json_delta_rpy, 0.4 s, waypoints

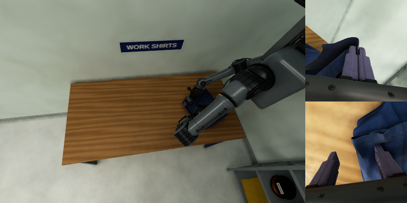R 258 138 81, 0 14 -99, -1 -99 -14, 68. L 87 120 285, 3 -100 -1, -94 -3 35, 5. Base. Camera -28 792 1271, 35 -28 -89, -50 -86 8

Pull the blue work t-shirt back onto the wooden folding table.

{"right": {"position": {"x": 0.0, "y": 1.6, "z": 15.9}, "rotation": {"roll": 1.4, "pitch": -0.2, "yaw": 0.0}, "grip": 0.71}, "left": {"position": {"x": -0.3, "y": 0.7, "z": 0.1}, "grip": 0.06}, "base": {"forward": 0.1, "left": 0.0, "turn_left": 0.0}}
